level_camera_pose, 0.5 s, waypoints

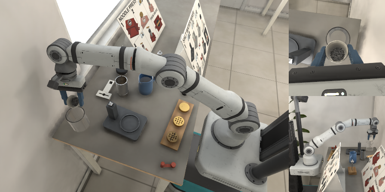R -280 636 414, -4 96 -29, -99 0 11, 53. Base. Camera 794, 1 82 58, 100 -1 0
R430659353496596471401500511053 B500500500

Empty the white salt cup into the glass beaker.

R428659355498597474400500509047
